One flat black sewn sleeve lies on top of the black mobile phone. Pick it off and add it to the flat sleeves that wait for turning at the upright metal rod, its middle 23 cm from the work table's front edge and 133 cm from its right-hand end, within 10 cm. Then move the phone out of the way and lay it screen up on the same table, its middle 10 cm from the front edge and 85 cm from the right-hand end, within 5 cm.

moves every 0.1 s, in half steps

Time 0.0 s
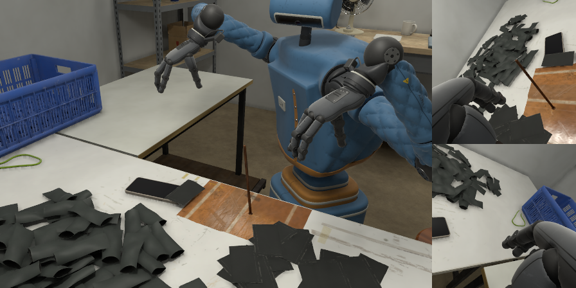C527 R471587517500600500404500471096t517487622i529606624m506607625r482607621e491549603 L554591428500600500596500529096t517513622i529394623m506393625r482393621e625602431

R503498503 L501496501
hold
Lr501511502
R500496503 L501498504r504542495
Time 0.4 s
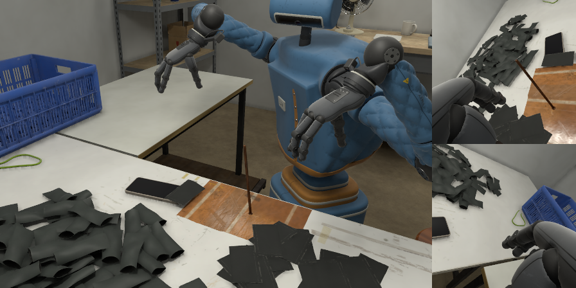C527 R471587517500600500404500471096t517487622i529606624m506607625r482607621e491549603 L554591428500600500596500529096t517513622i529394623m506393625r482396622e625602431

Lr505563468
Lr504551450
Lr501523457
hold
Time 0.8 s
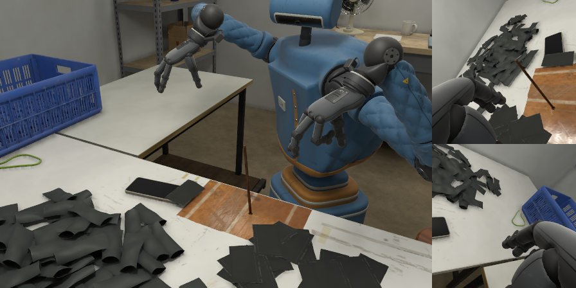C527 R471587517500600500404500471096t517487622i529606624m506607625r482607621e491549603 L554591428500600500596500529096t517513622i529394623m506393625r487460573e625602431

Lr500501493
Lr500500495
L493494513t500494502i499506501m500506500
L480490528500498500500t500489502i499511501m500512500
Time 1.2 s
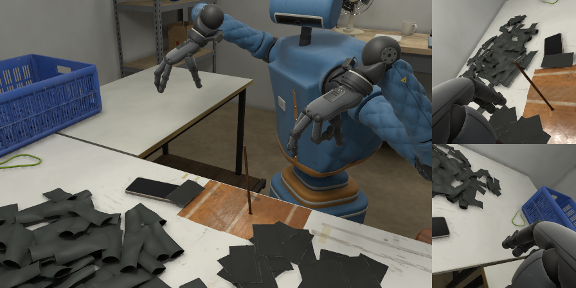C527 R471587517500600500404500471096t517487622i529606624m506607625r482607621e491549603 L552591430500600500595500530096t517510623i529398625m506397625r487460567e625602431

L465488542500496497500t500488502i499512501m500512500
L454490553500494497500t500489500i499512500m500512500
L445496564501492499500t500491499i499512500m500512500
L439502572501488499500t500491500i499511500m500512500
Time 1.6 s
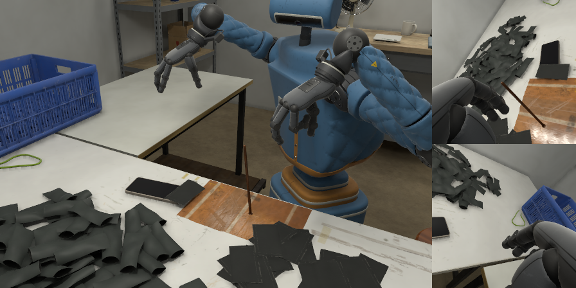C527 R471587517500600500404500471096t517487622i529606624m506607625r482607621e491549603 L543590440502600501594498534069t517497624i527413625m506411625r487460567e621591428

L433508575501484499500t500489500i499511500m500512500
L428514572501482499500t500488500i499512500m500512500
L425520564501480499500t500490500i499512500m500512500
L421526556500478500500t500491500i499506500m500505500
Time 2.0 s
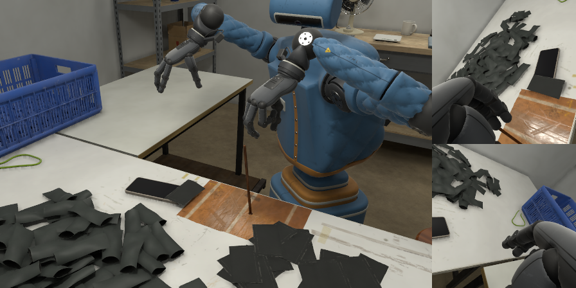C527 R471587517500600500404500471096t517487622i529606624m506607625r482607621e491549603 L525595457505600502587495548038t517483624i526429625m506428625r487460567e610570426

L417534546501478501500t500492500i500504500m500505500e412424510
R503498503 L414540538501476501500t500493499i500505499m500505499r500499499
L413546528500474503500t500499500i500501500m500502500
L413548520499474504500t500497499i500502499m500502499
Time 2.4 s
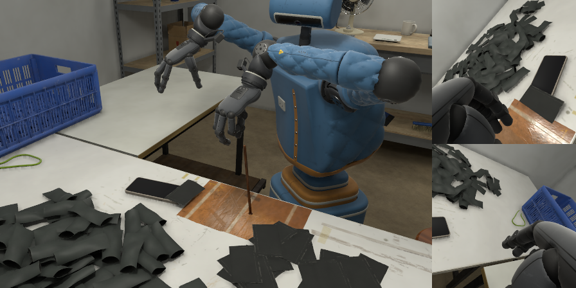C527 R471587517500600500404500471096t517487622i529606624m506607625r482607621e491549603 L506605464504600503577495564028t517476623i525432625m506432624r487459566e589554430

L412548507499474504500t500499500i500498500m500499500r500500501
L411548497497474506500t500499500i500499500
L413552484497478506500e410508528
L417556474496480504500e419524522
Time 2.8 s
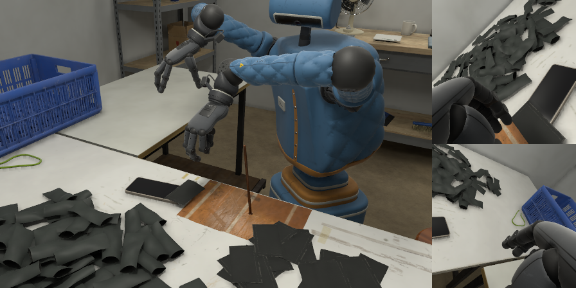C527 R471587517500600500404500471096t517487622i529606624m506607625r482607621e491549603 L486617462502600502564498577028t517475623i526431624m506431624r487459567e568551437

L433554468496484504500e432526521
L448548469499488504500e454524513
L467540471e467528506
L479532476497498503500
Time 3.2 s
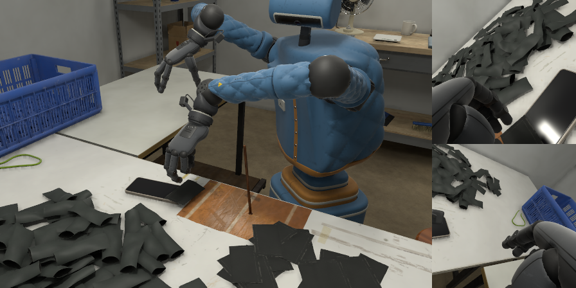C527 R471587517500600500404500471096t517487622i529606624m506607625r482607621e491549603 L475628456501600501558499581028t517475623i526431624m506431624r487459567e558556440

L492520486
hold
L500498500
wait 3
L503496503
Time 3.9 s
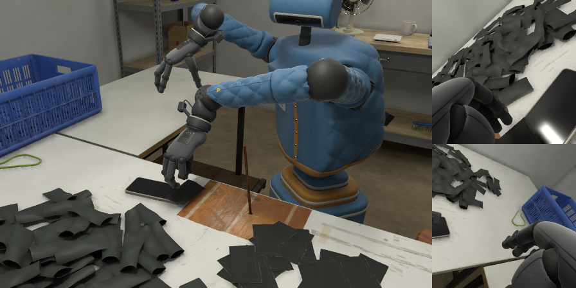C527 R471587517500600500404500471096t517487622i529606624m506607625r482607621e491549603 L475630454500600500558500581028t517475623i526431624m506431624r487459567e557558440

L504492504
hold
hold
hold
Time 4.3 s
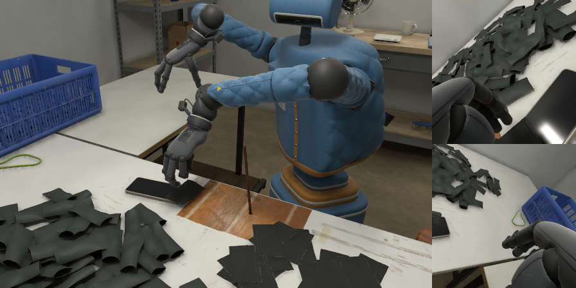C527 R471587517500600500404500471096t517487622i529606624m506607625r482607621e491549603 L475629455500600500558501581028t517475623i526431624m506431624r487459567e557557440

L500506508
L500516514
L503524514
L504528513
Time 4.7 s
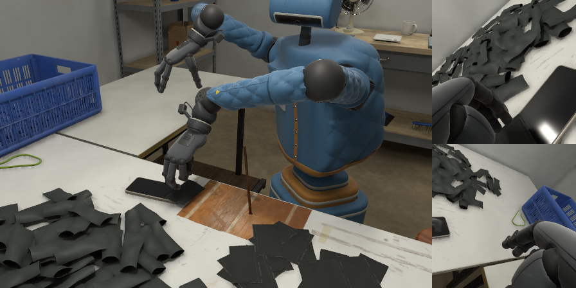C527 R471587517500600500404500471096t517487622i529606624m506607625r482607621e491549603 L475633457500600500558501581028t517475623i526431624m506431624r487459567e555558440

L503526509
L503520503
L503514503
L503508503
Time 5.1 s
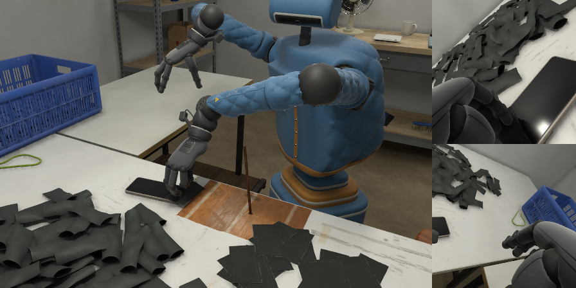C527 R471587517500600500404500471096t517487622i529606624m506607625r482607621e491549603 L475638457500600500558500581028t517475623i526431624m506431624r487459567e554561441

L501502501
hold
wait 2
Lt500496500i500504500m500504500
hold
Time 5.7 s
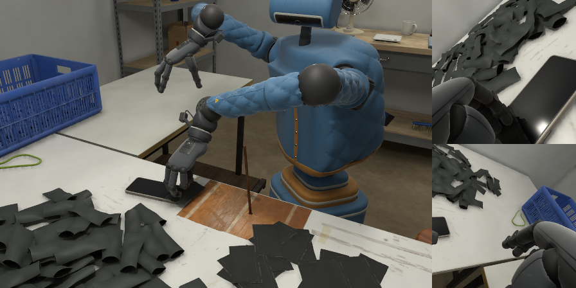C527 R471587517500600500404500471096t517487622i529606624m506607625r482607621e491549603 L475639457500600500558500581027t517475623i525432624m506432624r487459567e554561441

Lt500496500i500504500m500504500
Lt500496500i500505500m500504500
Lt500496500m500504500
Lt500496500i500505500m500504500
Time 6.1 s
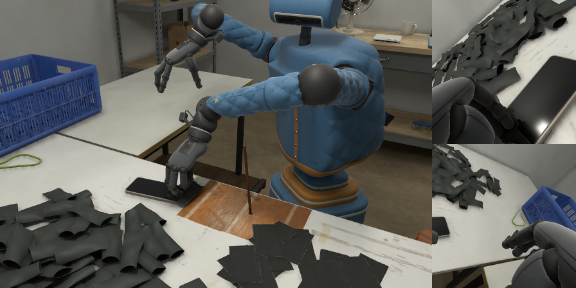C527 R471587517500600500404500471096t517487622i529606624m506607625r482607621e491549603 L475639457500600500558500581017t517470624i525438625m506437624r487459567e554561441

Lt500496500i500505500m500504500
Lt500496500i500505500m500504500
Lt500496500i500505500m500504500
Lt500495500i500505500m500505500
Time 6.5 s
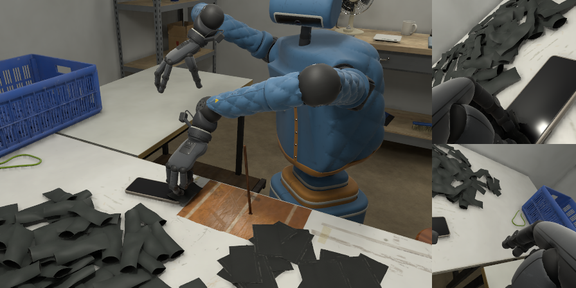C527 R471587517500600500404500471096t517487622i529606624m506607625r482607621e491549603 L475639457500600500558500581007t517466624i524443625m506442624r487459567e554561441

Lt500495500i499505500m500505500
Lt500495500i499506500m500505500
Lt500494500i499506499m500505500
Lt500493500i499506499m500505500
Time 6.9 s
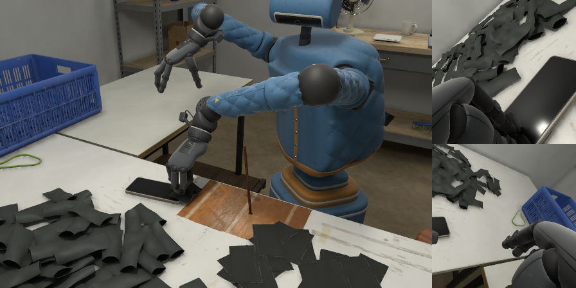C527 R471587517500600500404500471096t517487622i529606624m506607625r482607621e491549603 L475639457499600500558501581000t516463624i524447626m506448625r487459567e554561441

Lt501497499m500505500
Lt502483494i499510496m500507496r500500498
L504500501t504470487i499516493m500513492r500500497
L503488503t506461482i498520491m500516490
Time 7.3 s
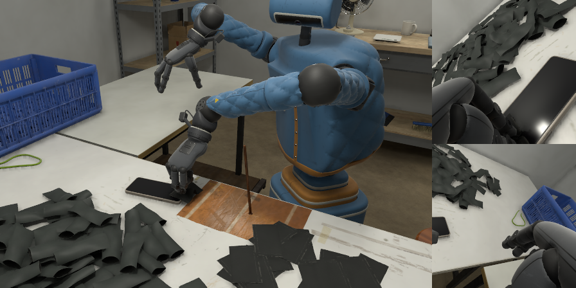C527 R471587517500600500404500471096t517487622i529606624m506607625r482607621e491549603 L475639457499600500558501581000t515464625i524450625m506450625r487459566e554561441

L503474503r500500497
L501456501r500500497
L499442499r500500497
L499430493r500500497
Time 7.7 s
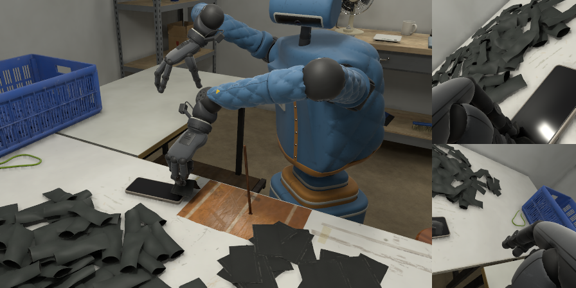C527 R471587517500600500404500471096t517487622i529606624m506607625r482607621e491549603 L475630457500600500558500581000t515463625i524450625m506450625r487459562e556557441

L500428489r500500497
L502438490e513486499
L502452490r500499497e507494499
L501472496
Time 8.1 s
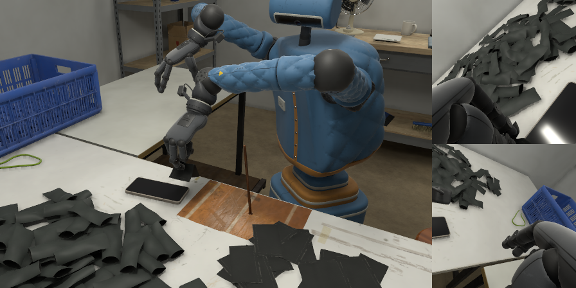C527 R471587517500600500404500471096t517487622i529606624m506607625r482607621e491549603 L475619455500600500558500581000t515463625i524450625m506450625r487459559e560553440

hold
Lr500499499
hold
L501498501
hold
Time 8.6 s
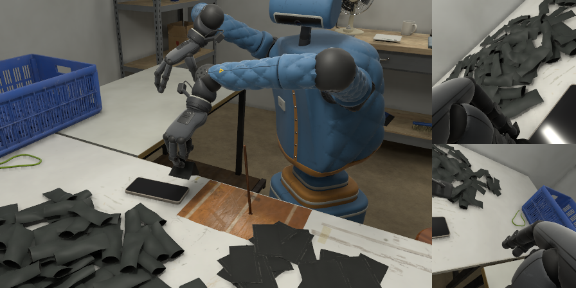C527 R471587517500600500404500471096t517487622i529606624m506607625r482607621e491549603 L475617454500600500558500581000t515463625i524450625m506450625r486458556e560552440

L504494493
L507488479
L515480464500502497500
L522474448500506497500
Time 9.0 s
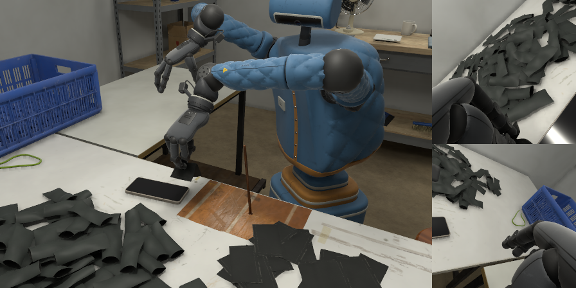C527 R471587517500600500404500471096t517487622i529606624m506607625r482607621e491549603 L476615449501600500559500581000t515463625i524450625m506450625r486458556e563552439

L531470434500508500500
L541468424501510501500
L550470422501512501500
L557478420501512501500e573534469
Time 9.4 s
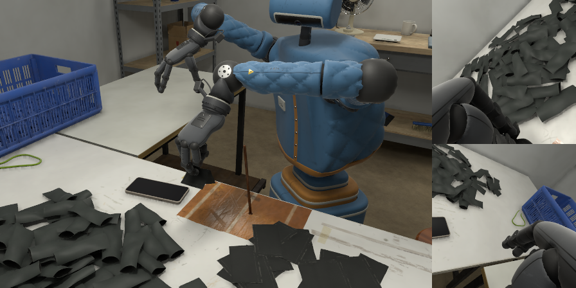C527 R471587517500600500404500471096t517487622i529606624m506607625r482607621e491549603 L486608430500600501566499575000t515463625i524450625m506450625r486458556e578555432

L564486425500514503500e577546470
L572492431500516503500
L578502439501518501500
L579514444500520500500
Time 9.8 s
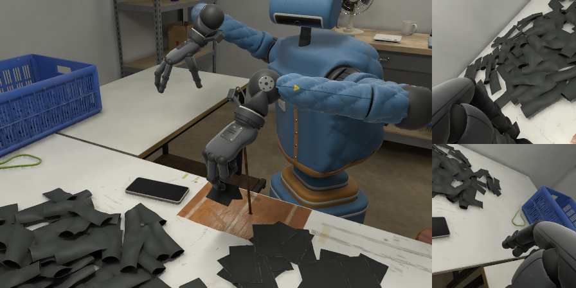C527 R471587517500600500404500471096t517487622i529606624m506607625r482607621e491549603 L500608417499600502574500568000t515463625i524450625m506450625r486458556e598567426

L577526448500520500500
L576538458499520499500
L571552467499520499500
L567560474497518500500
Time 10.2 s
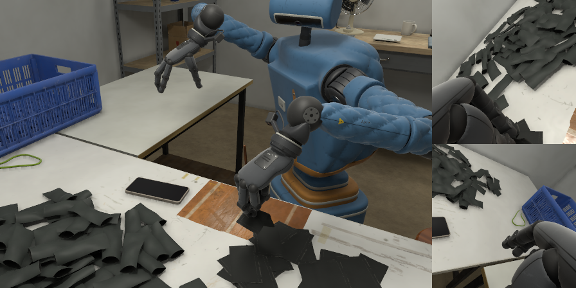C527 R471587517500600500404500471096t517487622i529606624m506607625r482607621e491549603 L518619405499600501584500554000t515463625i524450625m506450625r486458556e614584426

L555564483496514499500
L540564489497510497500
L524556496e518514507
L516546499500502500500
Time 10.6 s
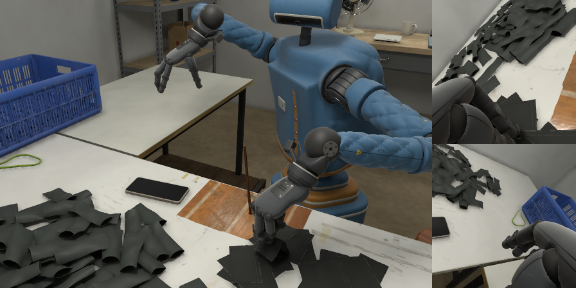C527 R471587517500600500404500471096t517487622i529606624m506607625r482607621e491549603 L525631403500600500587500549000t515463625i524450625m506450625r486458556e623594429

L510534502500502500500
L506524500
L501514501
L503504503
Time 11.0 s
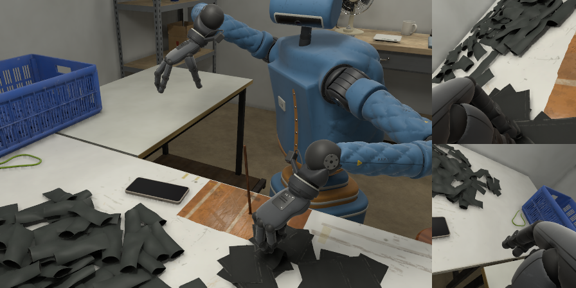C527 R471587517500600500404500471096t517487622i529606624m506607625r482607621e491549603 L527638403500600500588500548000t515463625i524450625m506450625r486458556e625596430

hold
hold
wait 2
Le490510498
Le493524501
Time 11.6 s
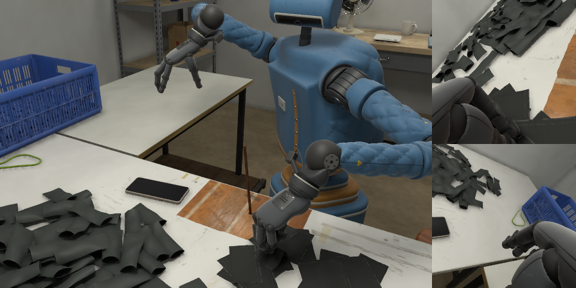C527 R471587517500600500404500471096t517487622i529606624m506607625r482607621e491549603 L527638403500600500588500548000t515463625i524450625m506450625r486458556e625597430

L501496501e490524501
Le490522501
Le489528503
Le487534504
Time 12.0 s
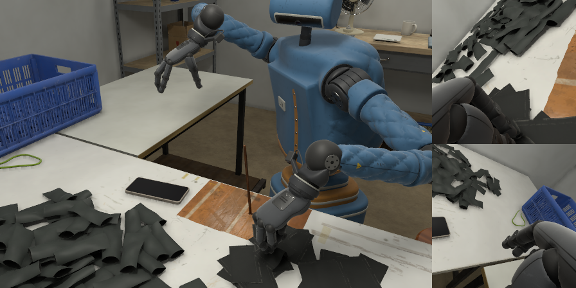C527 R471587517500600500404500471096t517487622i529606624m506607625r482607621e490549603 L527638403500600500588500548000t515463625i524450625m506450625r486458556e623604431

Le486536505
Le481538507
Le479542509
Le474544511
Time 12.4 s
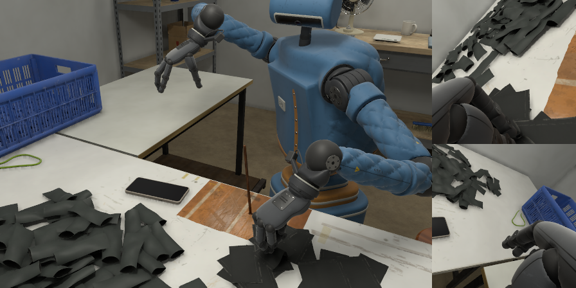C527 R471587517500600500404500471096t517487622i529606624m506607625r482607621e491549603 L527638403500600500588500548000t515463625i524450625m506450625r486458556e620614433

Le473546512
Le476536509
hold
hold
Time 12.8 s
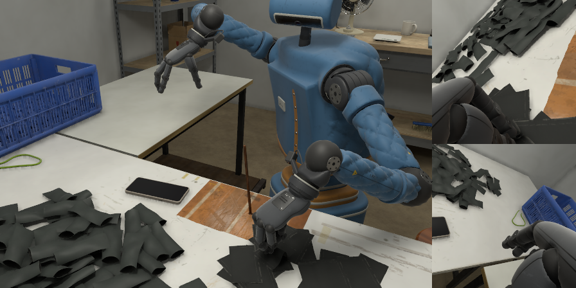C527 R471587517500600500404500471096t517487622i529606624m506607625r482607621e490549603 L527638403500600500588500548000t515463625i524450625m506450625r486458556e616621435

hold
hold
R504498513 Lt506463482i498519491m500515491
R509498524 L501494501t504478492i500505498m500502497r500500502
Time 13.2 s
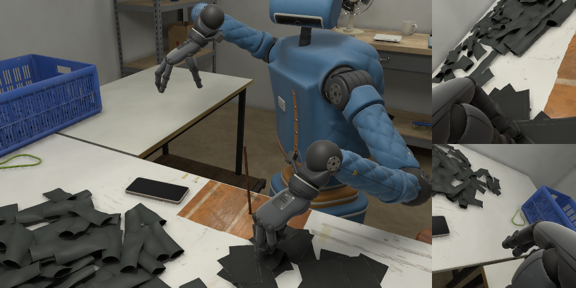C527 R471587518500600500404500471096t517487622i529606623m506607625r482607621e490549604 L527638403500600500588500548000t515463625i524449625m506450625r486458557e616621435

R513496534 L500490503t501515502i502474504m500471504r500501505
R515496538 L500486503t502544499i504455501m500454502r500503507
R518498541 L496476504501500501500t502551498i505452497m500452499r500502507
R519498543 L486464508504500501500t501536496i503471496r500501505
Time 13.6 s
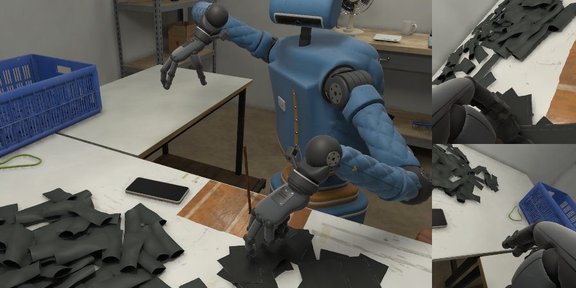C527 R475587527500600500404500470096t517487622i529606623m506607625r482607621e489548611 L525634403499600501588500548082t517503624i528406627m506403626r487460564e615620434

R518498541 L473450512508498500500i502484496m500487497r500500503
R515498538 L462440515511496500500
R511498528 L457442516511494500500
R508498520 L459450518511494500500
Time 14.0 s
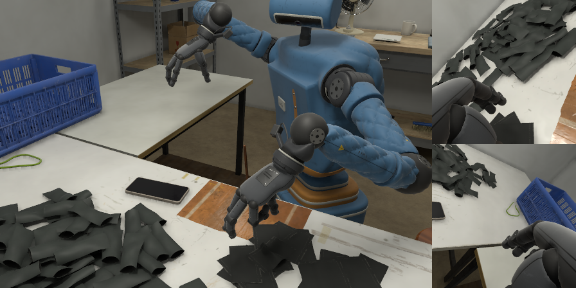C527 R477587533500600500404500471096t517487622i529606623m506607625r482607621e488548618 L517623406500600509586495551096t517512622i529395624m506395625r487460566e608608428

R508498517 L460454519510494502500e459458484
R507496513 L457454522510494502500e444478490
L453452526510494502500
L446452530510492502500
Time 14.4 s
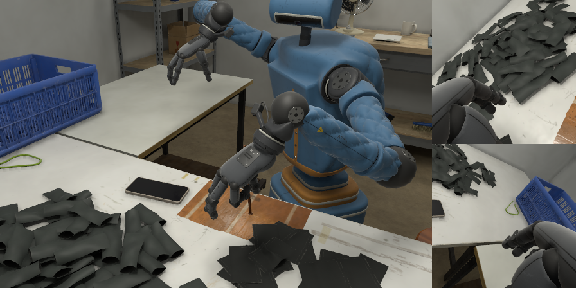C527 R478587535500600500404500471096t517487622i529606623m506607625r482607621e488548620 L506613411499598517583491554096t517512622i529395624m506395625r487460566e597602426

L434450536508490500500
L421446542510488499500
L417448549507486499500
L418454556504486499500
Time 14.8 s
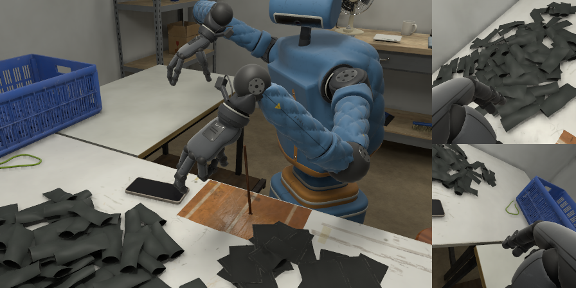C527 R478587535500600500404500471096t517487622i529606623m506607625r482607621e488548620 L489603421499597524578486562096t517512622i529395624m506395625r487460566e573601429

L420462561503484497500
L420470564501482496500
L421482568497480497500
L424496571493478496500
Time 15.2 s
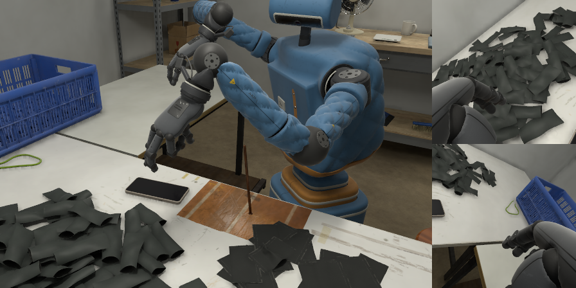C527 R478587535500600500404500471096t517487622i529606623m506607625r482607621e488548620 L470599435499597524567483572096t517512622i529395624m506395625r487460566e552596439

L429516571490476496500
L439534570487476496500
L453554567483480497500
L466570563480482497500
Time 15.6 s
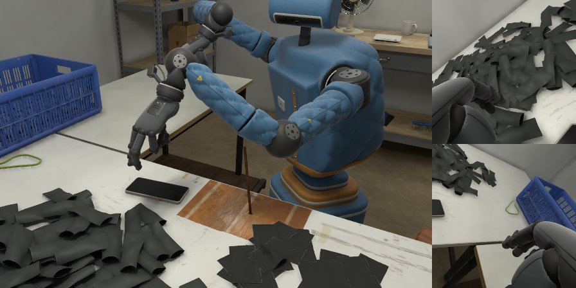C527 R478587535500600500404500471096t517487622i529606623m506607625r482607621e488547620 L459606448499599515555488583096t517512622i529395624m506395625r487460566e539597450

L479584556480484497500
L492588549482488498500e491546525
L503580541486494500500e503544514
L511568531490496501500e507540510
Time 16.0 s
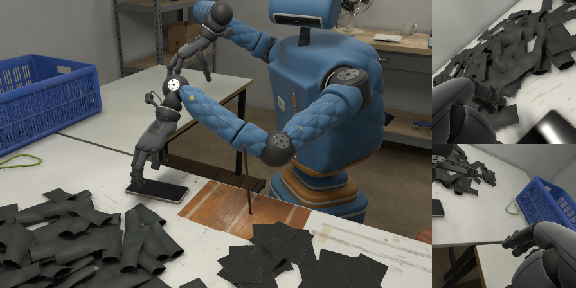C527 R478587535500600500404500471096t517487622i529606623m506607625r482607621e488548620 L456627459500600500546500589096t517512622i529395624m506395625r487460566e537607455

L512550524
L511532520499500501500
L507514513
L504502504
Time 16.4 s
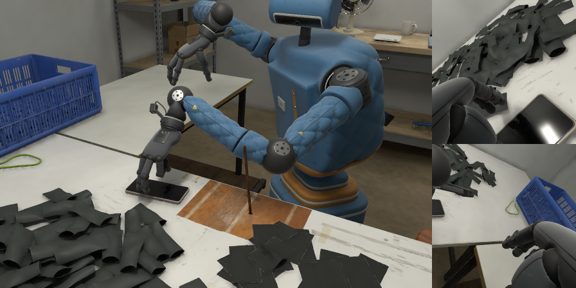C527 R478587535500600500404500471096t517487622i529606623m506607625r482607621e488548620 L458634462499600498546502589096t517512622i529395624m506395625r487460566e539612456

hold
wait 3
R504496501
hold
hold
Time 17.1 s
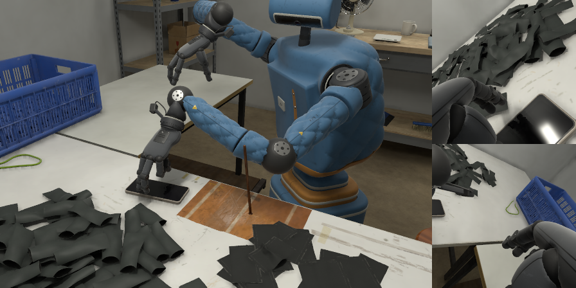C527 R478587535500600500404500471096t517487622i529606623m506607625r482607621e488547620 L458634462499600499546502589096t517512622i529395624m506395625r487460566e539612456

hold
R501496501 L501510501t500496501i500503501m500503500
L501524501t500495502i500506502
L503528500t499500500i500503501m500502500
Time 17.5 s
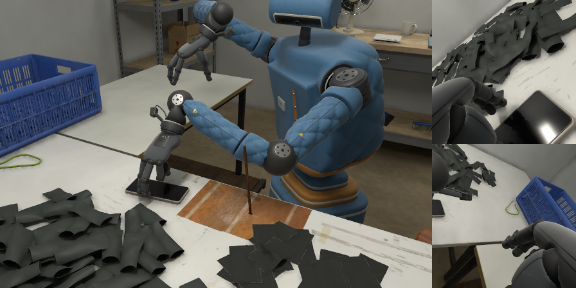C527 R478587535500600500404500471096t517487622i529606623m506607625r482607621e488547620 L458638462499600499546502589093t517508623i529399625m506398625r487460566e539614456

L503522500t500499500m500501500
L501516501
L500510503
hold
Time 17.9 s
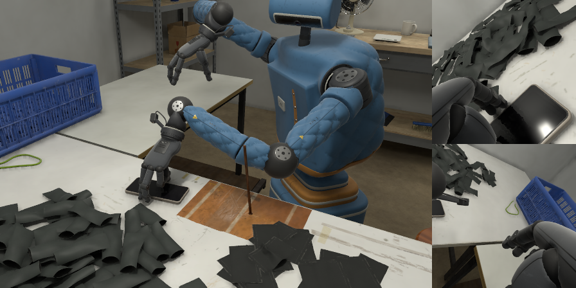C527 R478587535500600500404500471096t517487622i529606623m506607625r482607621e488547620 L458641462499600499546502589092t517508623i528400626m506398624r487460566e540616456

hold
hold
Lt500493500i500503499m500506500
L501500501t500487500i499508499m500511500
Lt500487500i499509499m500512500
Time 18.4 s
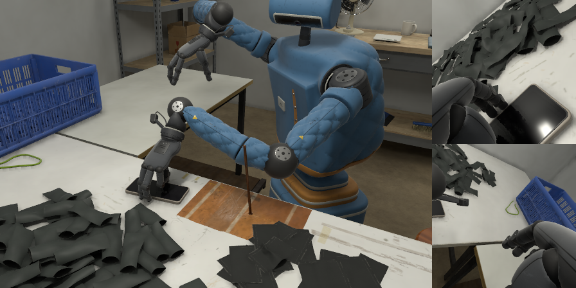C527 R478587535500600500404500471096t517487622i529606623m506607625r482607621e488547620 L458642462499600499546502589077t517500623i528406625m506406624r487460566e540616456

Lt500489500i500496499m500512500
Lt500493501i500501501m500501500
Lt501481500i499510501m500506499r500499498
Lt501468498i499517501m500512499r500500497
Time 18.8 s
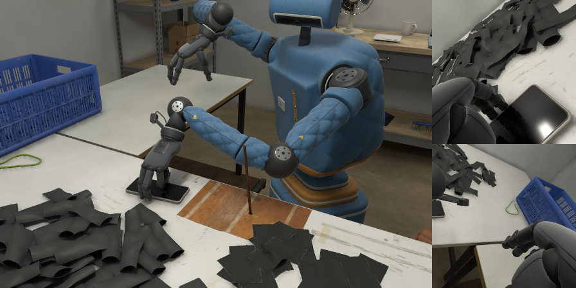C527 R478587535500600500404500471096t517487622i529606623m506607625r482607621e488547620 L458642462499600499546501589073t517497624i528407625m506409624r487460565e540616457

Lt502465496i499516500m500515498r500500497
L503498500t502463495i499517500m500516498r500500497
L503498500497500500500r500500497
Lm500517498r500500497
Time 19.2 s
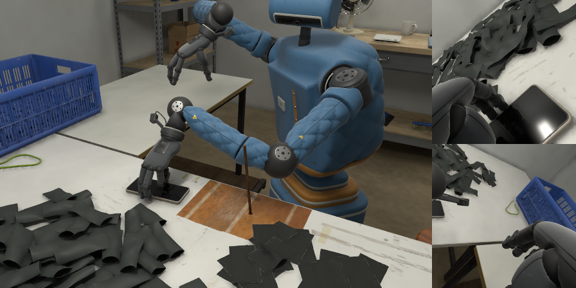C527 R478587535500600500404500471096t517487622i529606623m506607625r482607621e488547620 L458642462499600499546502589071t516496624i528407625m506409624r487460561e540616457

Lt503465495r500500497
L503496500
L501484501r500499498
L497470503
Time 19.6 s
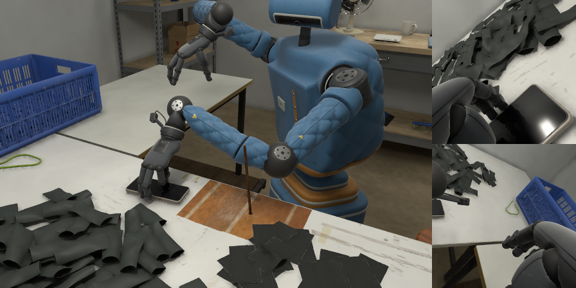C527 R478587535500600500404500471096t517487622i529606623m506607625r482607621e488547620 L458641462500600498546502589071t516496624i528407625m506409624r487459559e540616457

L487456512499504501500
L478452524500506500500r500499498
L460468539500510500500
L445486550499512501500
